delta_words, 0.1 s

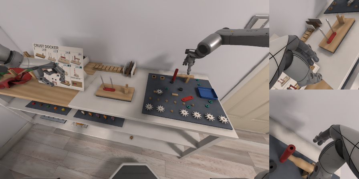R 379 395 605, 0 100 0, 22 0 98, 102, tips 9 -8 134, 26 110 136, 7 111 135, -11 43 71. L -404 329 376, 0 100 0, -63 0 -78, 30, tips 15 -28 135, 26 -74 136, 7 -74 135, -11 -44 71. Base. Head 0 46. Camera 532, 0 72 70, 100 0 0

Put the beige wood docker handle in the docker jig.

R down 8 close 10t501506500i500496500m500494500r500500500 L right 0 close 1t500500500r500500500 B500500500 E500500
